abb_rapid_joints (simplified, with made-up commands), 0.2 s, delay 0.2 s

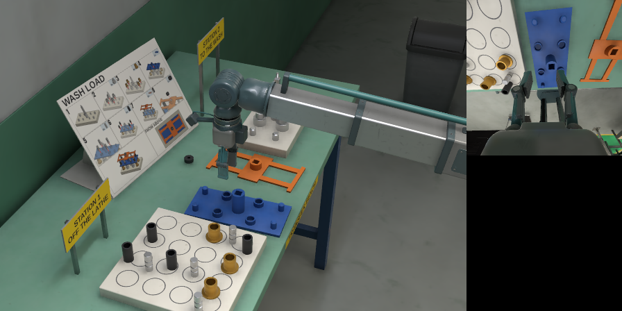R joints 0 97 175 175 0 -96 5, 855 -6 128, 0 0 -100, -9 -100 0, 44. Torso joints 653. Base. Camera 464 1264 1138, 23 -77 -59, -96 -28 0
MoveAbsJ [0.4,96.6,174.6,174.6,-0.2,-96.4,4.6], v10, fine, tool0;
g_MoveTo 44.3;
Set_torso [652.5];
Set_base [0.0,0.0,0.0];

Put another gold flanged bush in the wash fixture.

MoveAbsJ [-7.4,94.3,176.1,176.1,0.0,-94.1,12.4], v300, fine, tool0;
Set_base [0.0,-0.3,0.0];
